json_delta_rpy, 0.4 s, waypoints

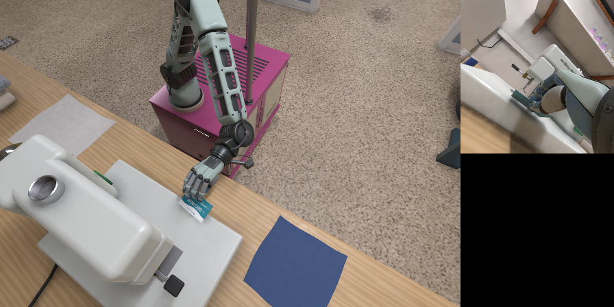R 755 432 79, 81 0 -58, 58 0 81, 0, tips 12 29 106, 18 36 99, 4 37 98, -10 55 102, -23 59 92. Camera 871 626 667, -41 -29 -87, -53 85 -3

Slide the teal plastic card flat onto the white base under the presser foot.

{"arm": {"position": {"x": 4.9, "y": -2.7, "z": -22.2}, "rotation": {"roll": 0.0, "pitch": 0.0, "yaw": 0.1}, "thumb": {"thumb_x": 0.2, "thumb_y": 15.2, "thumb_z": -6.1}, "index": {"index_x": -1.5, "index_y": -2.9, "index_z": -1.8}, "middle": {"middle_x": -0.6, "middle_y": -2.7, "middle_z": -2.1}, "ring": {"ring_x": 0.0, "ring_y": 0.8, "ring_z": 0.0}, "little": {"little_x": 0.1, "little_y": -0.1, "little_z": 0.0}}}
